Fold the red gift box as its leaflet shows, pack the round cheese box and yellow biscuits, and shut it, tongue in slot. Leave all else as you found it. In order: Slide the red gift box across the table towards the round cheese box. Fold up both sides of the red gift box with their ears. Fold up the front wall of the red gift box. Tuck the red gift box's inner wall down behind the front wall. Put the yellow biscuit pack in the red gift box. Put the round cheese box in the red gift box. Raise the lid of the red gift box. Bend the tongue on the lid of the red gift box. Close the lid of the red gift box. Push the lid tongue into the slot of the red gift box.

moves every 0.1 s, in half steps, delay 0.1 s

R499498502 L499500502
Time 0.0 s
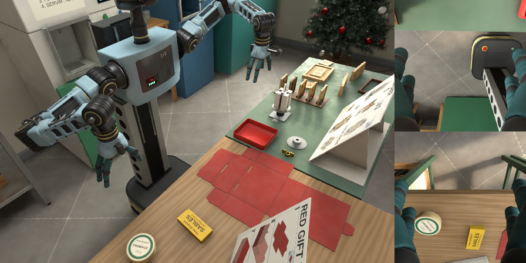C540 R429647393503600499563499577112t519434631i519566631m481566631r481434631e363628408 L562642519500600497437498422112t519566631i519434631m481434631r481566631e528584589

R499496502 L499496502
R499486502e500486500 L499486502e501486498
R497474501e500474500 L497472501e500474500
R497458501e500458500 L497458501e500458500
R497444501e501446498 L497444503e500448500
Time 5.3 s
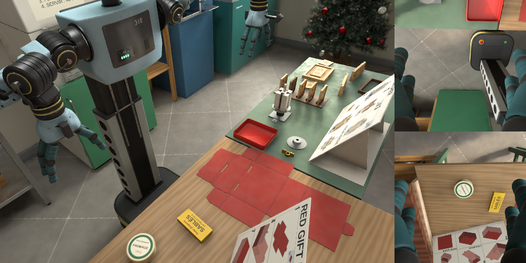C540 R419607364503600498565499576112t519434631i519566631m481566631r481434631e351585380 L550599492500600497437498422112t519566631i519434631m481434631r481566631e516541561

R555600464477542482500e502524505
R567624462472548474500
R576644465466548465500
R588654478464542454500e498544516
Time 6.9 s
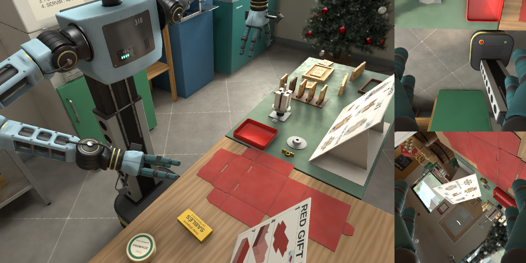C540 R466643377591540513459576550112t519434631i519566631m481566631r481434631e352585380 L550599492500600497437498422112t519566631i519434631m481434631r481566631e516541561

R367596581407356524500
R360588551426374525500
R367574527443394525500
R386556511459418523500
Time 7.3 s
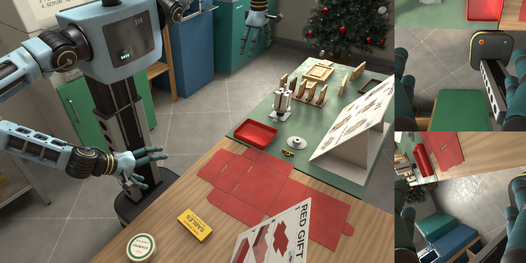C540 R451655387565562544442578476112t519434631i519566631m481566631r481434631e352580378 L550599492500600497437498422112t519566631i519434631m481434631r481566631e516541561

R417536504474442518500
R449520499
R475508499493484506500
hold
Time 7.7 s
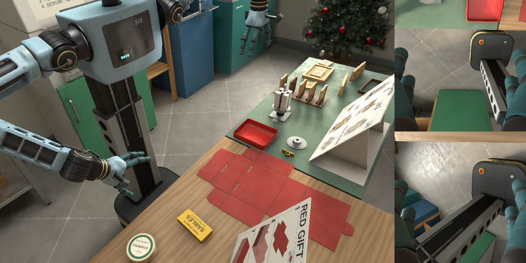C540 R437661388541576551450565443112t519434631i519566631m481566631r481434631e353577378 L550599492500600497437498422112t519566631i519434631m481434631r481566631e516541561

hold
hold
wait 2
R497498503
hold
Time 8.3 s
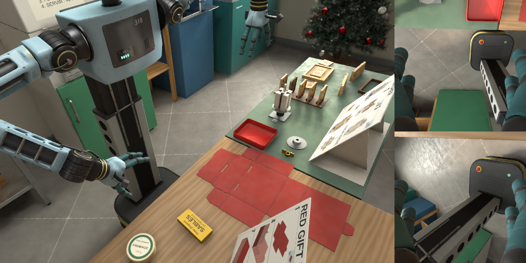C540 R436662387538577551451564441112t519434631i519566631m481566631r481434631e353577378 L550599492500600497437498422112t519566631i519434631m481434631r481566631e516541561

hold
R497498503
hold
hold
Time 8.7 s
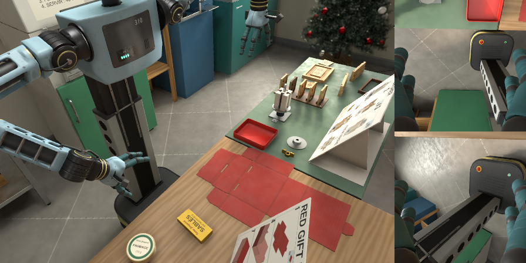C540 R436662388538577551451564441112t519434631i519566631m481566631r481434631e353576377 L550599492500600497437498422112t519566631i519434631m481434631r481566631e516541561

hold
hold
L503502510500496500500
L509508525498488499500
L519520544496478500500
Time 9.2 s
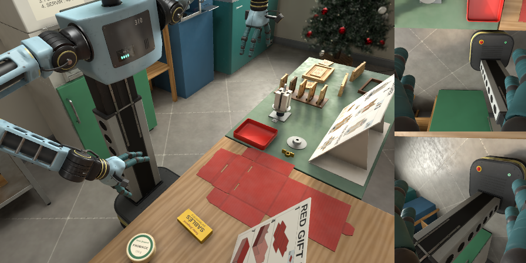C540 R436662388538577551451564441112t519434631i519566631m481566631r481434631e353575377 L550599492500600497438498422112t519566631i519434631m481434631r481566631e516541562

L525536563495468502500e489552549
L525556574494460504500e486572557
L519580572493456508500e489596556
L505604553491456512500e494622547
